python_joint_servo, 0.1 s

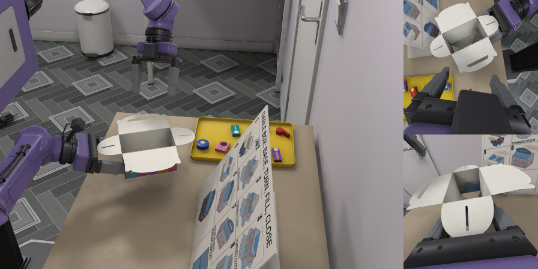R joints 40 48 87 135 -56 82 62, 406 -42 101, 88 33 -35, 35 -94 0, 77. L joints 129 51 44 115 -28 -55 -58, 453 118 204, -3 -55 -84, -96 25 -13, 94. Torso joints 770. Base. Camera 706 -917 837, -10 80 -59, 99 12 0
right.servo_j([0.690, 0.845, 1.513, 2.364, -0.983, 1.433, 1.091])
right.gripper.move(0.077)
left.servo_j([2.249, 0.884, 0.769, 1.999, -0.494, -0.954, -1.014])
left.gripper.move(0.094)
torso.move(0.770)
base.move(0.000, 0.000, 0.000)

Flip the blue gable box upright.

right.servo_j([0.610, 0.668, 1.536, 2.262, -1.163, 1.742, 0.980])
right.gripper.move(0.075)
left.servo_j([2.297, 0.709, 0.765, 1.978, -0.569, -0.963, -0.937])
